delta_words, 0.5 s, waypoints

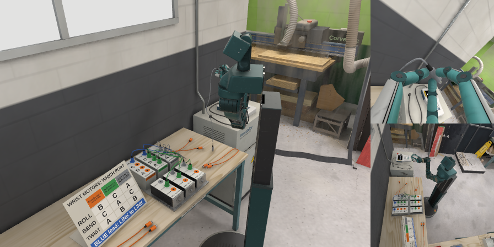R 221 615 1854, -32 1 95, 94 -11 32, 15, tips 0 -16 151, 14 8 151, -13 8 151. Base. Camera 1252, -1 48 88, 100 2 0

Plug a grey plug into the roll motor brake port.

R left 123 down 150 near 57 tipnear 11 ccw 8 tipright 2 close 15t501505498i492490494m505503498 B500500500
